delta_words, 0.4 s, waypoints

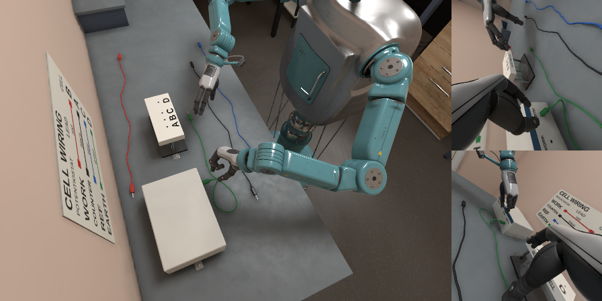R -29 707 598, -13 94 -32, -36 -34 -87, 96, tips 15 -12 123, 21 106 124, 4 106 125. L 15 723 333, -39 88 -28, 58 0 -82, 13, tips 15 -27 124, 16 -67 125, 6 -43 74. Base. Camera 1711, 5 87 50, 100 -6 0

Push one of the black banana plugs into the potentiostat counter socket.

L right 17 up 10 near 3 ccw 4 open 1t500500500i500500500m500500500 B500500500
